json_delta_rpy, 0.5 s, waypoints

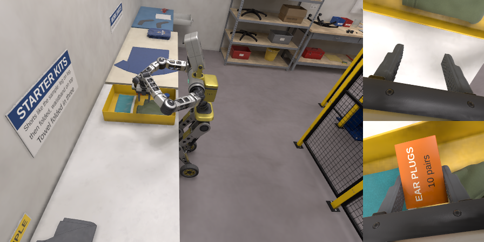R 525 -109 915, 0 -54 -84, -100 1 0, 54. L 443 206 1063, 5 0 -100, -100 0 -5, 60. Base. Camera 267 1407 2010, -8 -72 -68, -99 0 11

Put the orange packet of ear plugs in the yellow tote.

{"right": {"position": {"x": -1.0, "y": -4.4, "z": -32.4}, "rotation": {"roll": 0.4, "pitch": 0.3, "yaw": -0.1}, "grip": 0.44}, "left": {"position": {"x": -0.2, "y": 0.2, "z": -0.2}}, "base": {"forward": 0.1, "left": 0.0, "turn_left": 0.0}}
